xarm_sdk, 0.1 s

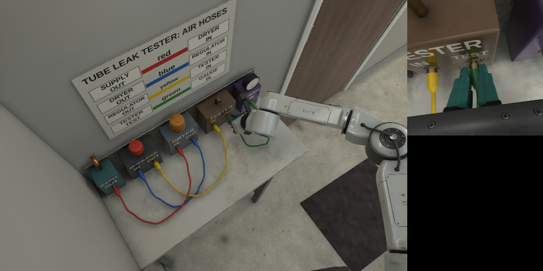R 1022 -76 60, 64 0 -77, 0 -100 0, 14. Camera 626 328 1041, 37 -25 -90, -58 -82 -1
arm.set_servo_cartesian([1021.9, -75.8, 59.7, 179.9, -39.5, -0.1])
arm.set_gripper_position(131)

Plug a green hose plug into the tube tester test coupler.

arm.set_servo_cartesian([1030.0, -76.6, 58.2, 179.8, -40.2, 0.0])
arm.set_gripper_position(0)
